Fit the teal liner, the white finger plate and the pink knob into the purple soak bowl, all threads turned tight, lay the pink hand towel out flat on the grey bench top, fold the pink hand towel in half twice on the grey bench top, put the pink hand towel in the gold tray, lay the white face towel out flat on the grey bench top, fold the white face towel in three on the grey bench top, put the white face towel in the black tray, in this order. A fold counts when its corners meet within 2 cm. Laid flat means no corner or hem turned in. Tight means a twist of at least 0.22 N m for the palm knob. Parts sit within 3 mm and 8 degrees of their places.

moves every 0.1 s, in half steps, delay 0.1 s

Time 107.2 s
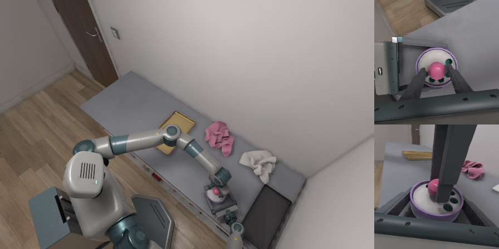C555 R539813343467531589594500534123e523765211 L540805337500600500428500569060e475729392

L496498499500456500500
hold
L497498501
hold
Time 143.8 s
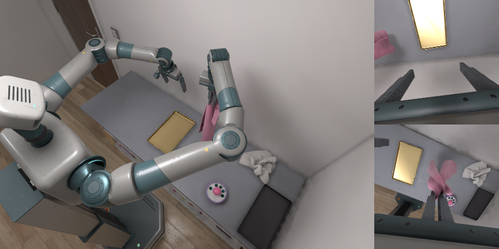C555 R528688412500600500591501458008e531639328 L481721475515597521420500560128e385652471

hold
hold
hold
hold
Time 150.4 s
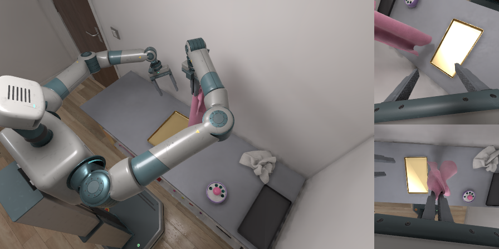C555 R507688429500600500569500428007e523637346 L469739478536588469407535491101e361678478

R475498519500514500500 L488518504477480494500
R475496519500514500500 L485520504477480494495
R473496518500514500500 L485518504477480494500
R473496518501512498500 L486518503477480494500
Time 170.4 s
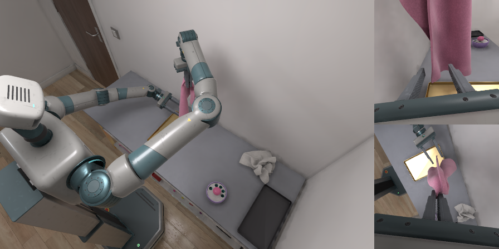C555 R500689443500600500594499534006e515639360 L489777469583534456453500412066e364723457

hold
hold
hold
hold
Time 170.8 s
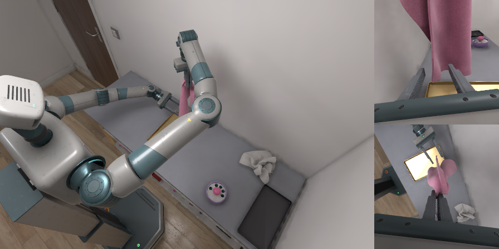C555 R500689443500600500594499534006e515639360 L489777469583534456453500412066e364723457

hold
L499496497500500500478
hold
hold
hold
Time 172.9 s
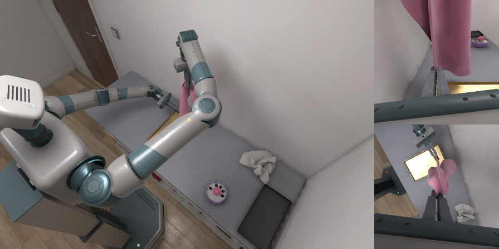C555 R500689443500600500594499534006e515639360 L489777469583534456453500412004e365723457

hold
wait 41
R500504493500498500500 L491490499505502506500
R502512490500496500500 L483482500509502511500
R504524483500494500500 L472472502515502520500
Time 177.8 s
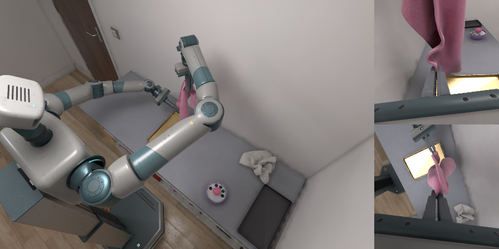C555 R502695440501600500592499539006e518643356 L483772470575552459451502413004e355709468

R506536477500492500500 L459466503520506531500
R505536479500492500500 L459466503521504529500
R508536478500490500500 L457466506520506531500
R509536477500490500500 L456464504520506531500
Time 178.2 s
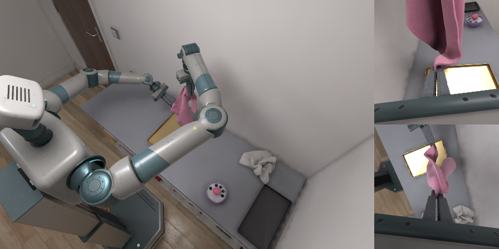C555 R503702436501600500590499543006e521647353 L476766471563569465449504414004e353694476

R509536477500490500500 L458462505520506531500
R509536477500492500500e511518484 L456462504520504531500
R508536478502492501500 L456462504520504531500
R509536480502492501500 L456462504520504531500
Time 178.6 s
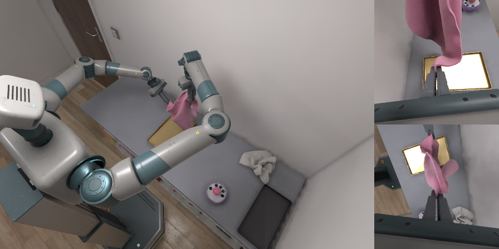C555 R505708433501600500588499548006e523650349 L468760472549583473446504416004e354679479

R509538480500492500500 L458464505518506530500
R509538480500492500500 L458464505518506530500
R509536477500492500500 L457462506520504531500
R509536477500492500500 L457460506521504529500
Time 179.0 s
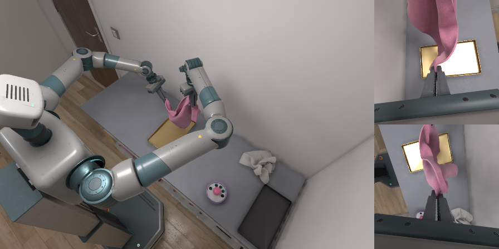C555 R507715430500600500585499552006e525654346 L461754474533593482443504418004e357668480

R507536476500492500500 L457460506521504529500
R507536476500492500500 L455460505520504531500
R509536477500490500500 L454460507520504531500
R510536478500490500500 L454458507520504531500
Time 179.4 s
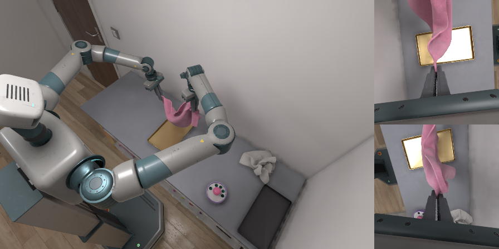C555 R508722426500600500583500556006e527658342 L453748475515599493440504420004e361658480

R509536480500490500500 L455458508520504531500
R508536481500492500500 L458458508520504531500
R506536480500492500500 L458458508520504531500
R505534482502492501500 L459460506519504528500
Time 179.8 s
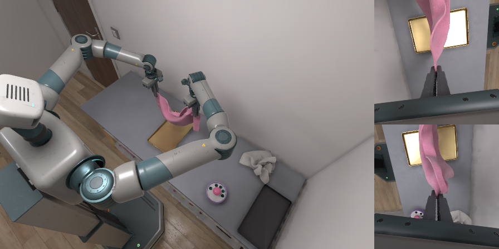C555 R510729423500600500580500561005e529662339 L446741477497600505438502421004e366649478

R504528483 L463464504516504526500
R505522486500494500500 L470470501512504521500
R502516490 L478476500509502516500
R500508493 L486486500506502509500
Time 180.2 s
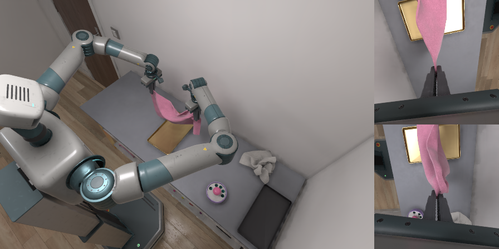C555 R512734420500600500577500564005e529664336 L440735478483597515436501423004e370644476

hold
L496496499
hold
hold
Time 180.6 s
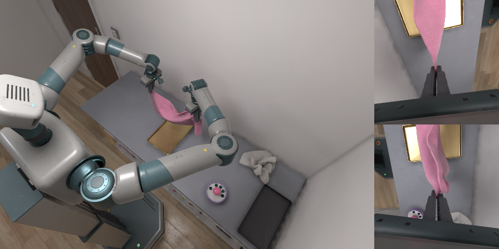C555 R512735420500600500577500564005e530665336 L439734478480597517436500423004e371643476

R498498499 L498498499
hold
R497498501
R496498502 L498500499
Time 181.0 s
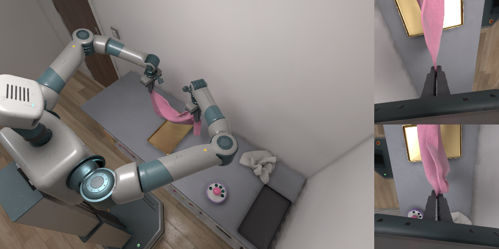C555 R512735420500600500577500564005e529665336 L439734478480597517436500424004e371643476

hold
hold
hold
hold
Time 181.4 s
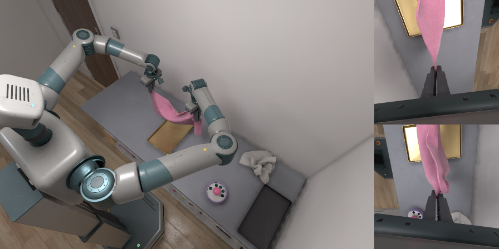C555 R512735420500600500577500564005e529665336 L439734478480597517436500424004e371643476

hold
hold
hold
hold
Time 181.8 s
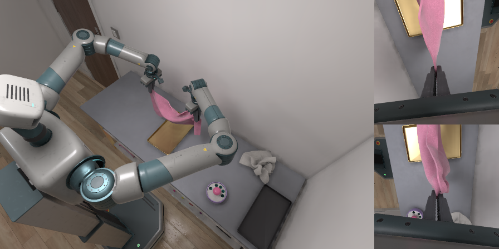C555 R512735420500600500577500564005e529665336 L439734478480597517436500424004e371643476

hold
hold
hold
hold
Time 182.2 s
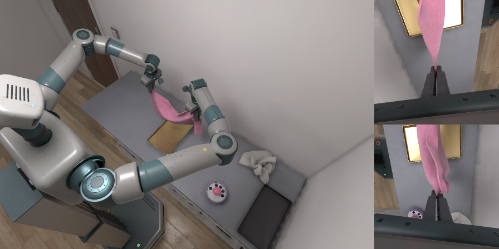C555 R512735420500600500577500564005e529665336 L439734478480597517436500424004e371643476

hold
hold
hold
hold
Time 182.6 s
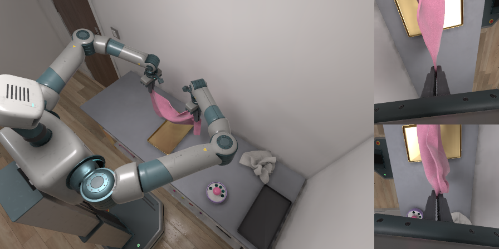C555 R512735420500600500577500564005e529665336 L439734478480597517436500424004e371643476

hold
hold
hold
hold
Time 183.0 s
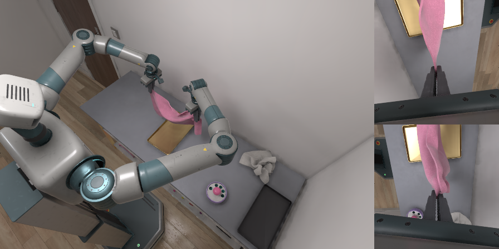C555 R512735420500600500577500564005e529665336 L439734478480597517436500424004e371643476

hold
hold
hold
hold
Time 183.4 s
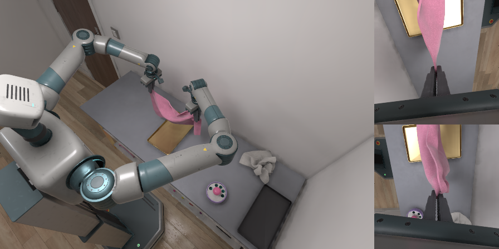C555 R512735420500600500577500564005e529665336 L439734478480597517436500424004e371643476

R491506506505498503500 L502488497
R484514513510498510500 L506478495498500499500
R474526521519500515500 L510464492498500496500
R470532526524500519500 L511456491496500495500e502478494
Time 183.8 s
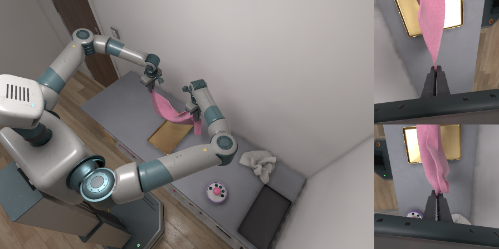C555 R510737422497600503576500565005e530667335 L440732478481597516436500423004e371642476

R465536529527500521500e504546476 L514452490495500494500
R464536531527500521500 L516450487495500494500
R464534534528500522500 L518448488495500494500
R463534535527500524500 L515448489496500495500
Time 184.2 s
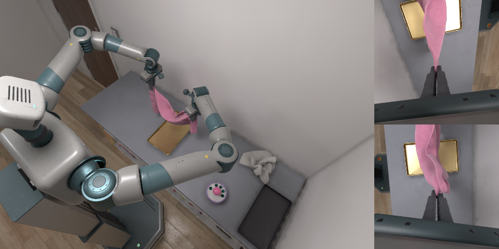C555 R505743427485597518577500564005e530675330 L443724476484598513436500423004e371638475

R465534537527500524500 L515448489496500495500
R463534535528500522500 L515448489495500494500
R463534533528500522500 L517448490495500494500
R463534533528500522500 L515448489495500494500
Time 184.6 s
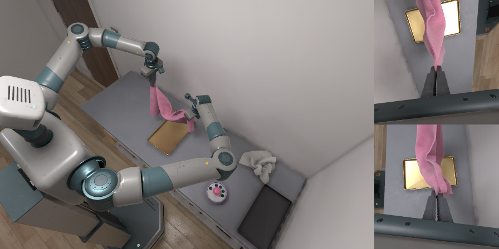C555 R499750434472590533577500564005e530685326 L446715474488599511436500423004e370634474

R462532534527500521500 L515448489496500495500
R463532535527500521500 L515450486496500495500
R463530535527500521500 L516450487496500495500
R466532535528500522500 L516448487495500494500
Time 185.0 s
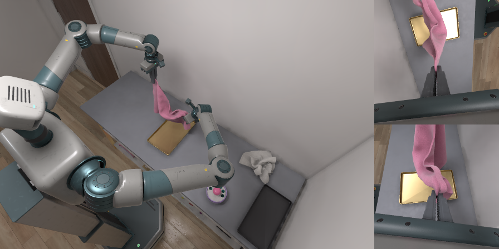C555 R492756440461579547576500564005e527696323 L449707473491599508436500423004e371630473

R464532534527500524500 L515448489495500494500
R464532534527500524500 L514448490495500494500
R464530531527500521500 L514448490495500494500
R467530530527500521500 L512448489495500494500e511478491
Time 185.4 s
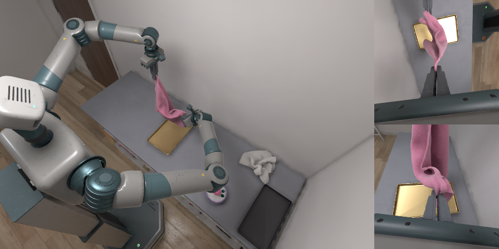C555 R487762446450564558576501565005e522708322 L453698471494600505436500423004e371627472

R467530530527502521500 L514448487496500495500
R468530529527502521490 L515448486496500495500
R469528527525502520500 L515454489496500495500
R473522525524500519500 L511458491496500495500
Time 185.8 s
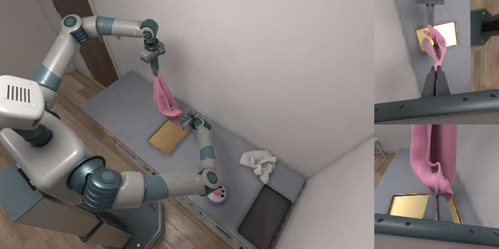C555 R481768452443548567576500565005e513722322 L456689469498600502436500423004e372623470

R479518520519500515500 L507466493
R481512514514500512500 L505474493497500498500
R488506506 L502484494
hold
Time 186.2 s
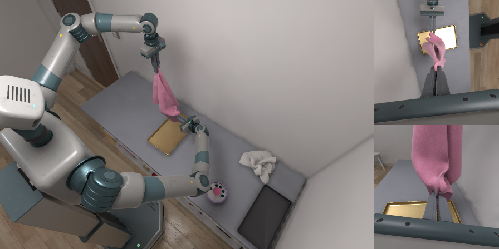C555 R478771455439535572576500565005e506730324 L457684468499600500436500423004e372621470

hold
hold
hold
hold
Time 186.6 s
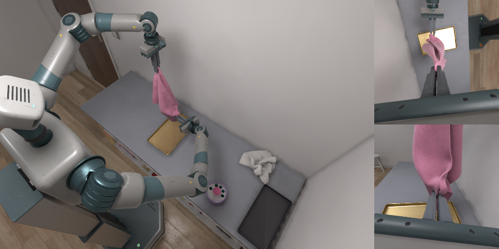C555 R478771455439534572577500564005e505730324 L458683468500600500436500423004e372621470

R496496499
hold
L497496498
hold
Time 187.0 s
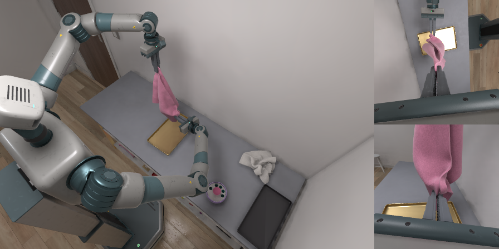C555 R477771455439534572576500564005e506730324 L458683468500600500436500423004e372621470

hold
L497498498
hold
R498498499500500500540
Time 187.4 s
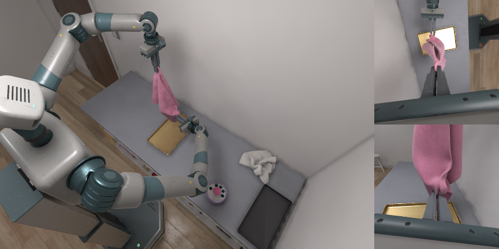C555 R477771455439534572576500564005e506730324 L458683468500600500436500423004e372621470

R498498499500500500540
R498498499500500500540
R497498498501500498530
hold
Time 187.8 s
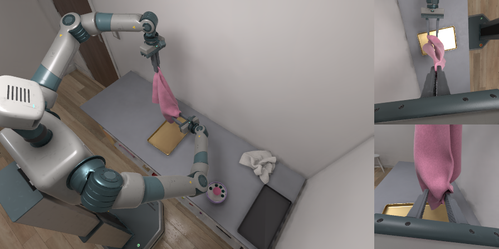C555 R477771456439534572577500564059e506730324 L457683468500600500436500423004e372621470

R497498498
hold
hold
hold
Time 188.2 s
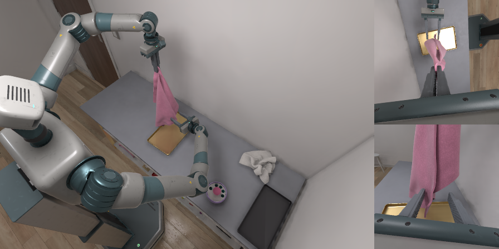C555 R477771455440534572577500564064e506730324 L457683468500600500436500423004e372621470

hold
hold
hold
hold
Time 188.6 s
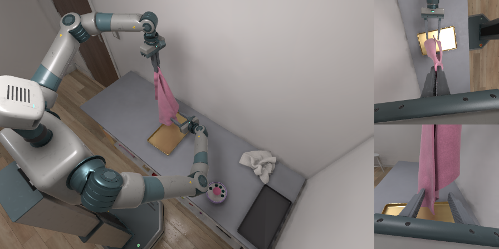C555 R477771455440534572577500564064e506730324 L457683468500600500436500423004e372621470

hold
R516486477500500500505
R532476457500500500504
R548468438
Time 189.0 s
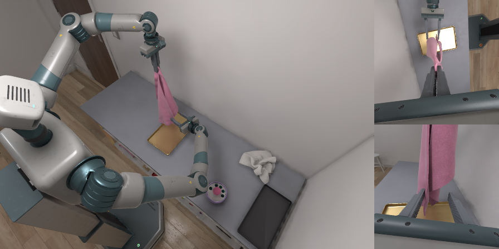C555 R478770454440534572577500564069e507729321 L457683468500600500436500423004e372621470

R548466434
R548466434
R545470439
R530480457
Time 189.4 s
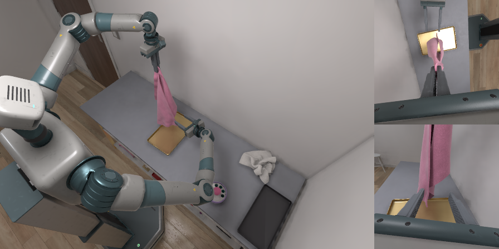C555 R487765443440534572577500564068e512725310 L458683468500600500436500423004e372621470

R515490479500500500505
hold
hold
R496498499500500500497
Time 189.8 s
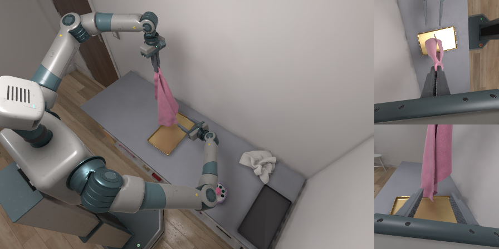C555 R491763439440534572577500564073e513725308 L458683468500600500436500423004e372621470

hold
hold
hold
R498498499
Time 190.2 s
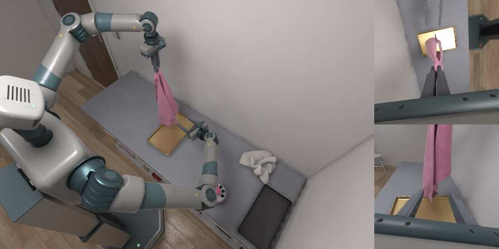C555 R490763439440534572577500564070e513725308 L458683468500600500436500423004e372621470

hold
hold
hold
hold
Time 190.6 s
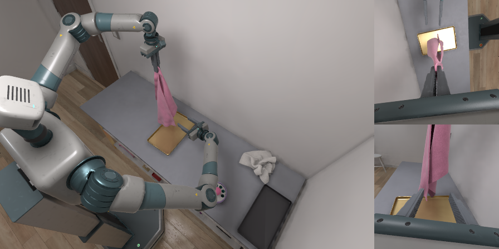C555 R491763439440534572577500564070e513725308 L458683468500600500436500423004e372621470

hold
hold
hold
hold
